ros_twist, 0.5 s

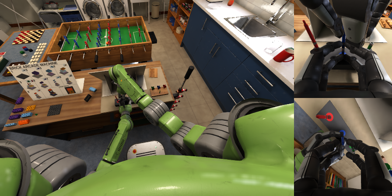R 514 87 887, 0 0 -100, 82 -57 0, 14, tips 19 -15 146, 18 16 147, -18 15 147, -18 -15 147. L 511 103 831, 94 2 -33, 2 -100 0, 4, tips 19 10 146, 18 -9 146, -18 -5 146, -18 8 146. Base. Camera 98 -10 1549, 49 -8 -87, -16 -99 0

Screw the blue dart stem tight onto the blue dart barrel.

right_twist: {linear: {x: 0.002, y: 0.000, z: 0.000}, angular: {x: 0.00, y: 0.00, z: 0.00}}
right_gripper: {position: 0.000}
right_thumb: {thumb_x: 0.000, thumb_y: 0.020, thumb_z: 0.001}
right_index: {index_x: 0.000, index_y: -0.021, index_z: 0.000}
right_middle: {middle_x: 0.000, middle_y: -0.021, middle_z: 0.000}
right_ring: {ring_x: 0.000, ring_y: 0.016, ring_z: 0.000}
left_twist: {linear: {x: 0.000, y: 0.000, z: 0.000}, angular: {x: 0.00, y: 0.00, z: 0.00}}
left_gripper: {position: 0.000}
left_thumb: {thumb_x: 0.000, thumb_y: 0.000, thumb_z: 0.000}
left_index: {index_x: 0.000, index_y: 0.000, index_z: 0.000}
left_middle: {middle_x: 0.000, middle_y: 0.000, middle_z: 0.000}
left_ring: {ring_x: 0.000, ring_y: 0.000, ring_z: 0.000}
cmd_vel: {linear: {x: 0.000, y: 0.000}, angular: {z: 0.000}}
